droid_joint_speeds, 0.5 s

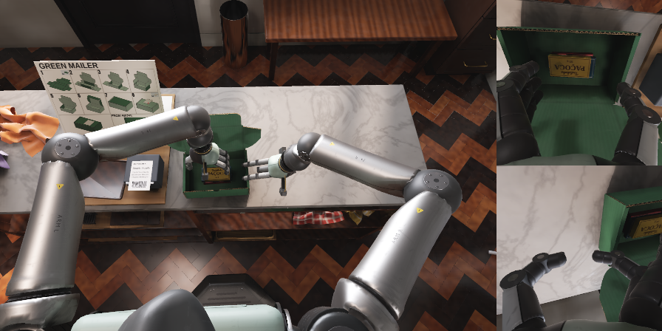R joints 90 49 -112 104 -51 -8 51, 550 -208 966, 20 21 -96, -4 98 21, 33, tips 0 -26 129, 23 102 129, 0 24 130, -23 102 129. L joints 93 6 -112 75 -70 8 69, 571 14 994, 0 0 -100, 1 100 0, 109, tips 0 65 145, 23 -62 147, 0 -62 147, -23 -62 147. Torso joints 871. Base. Camera 156 -100 1940, 40 -2 -92, -4 -100 1

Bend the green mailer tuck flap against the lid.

[0.00, -0.01, 0.00, -0.01, 0.00, 0.00, 0.00, 0.74, 0.000, 0.003, 0.000, 0.000, 0.000, 0.000, 0.000, -0.002, 0.000, 0.000, 0.000, 0.000, 0.38, 0.45, -0.05, 0.68, 0.39, -0.04, -1.32, 0.36, 0.000, -0.024, -0.001, 0.000, 0.036, 0.000, 0.000, 0.032, -0.001, 0.000, 0.032, -0.001, 0.000, 0.000, 0.000, 0.000]
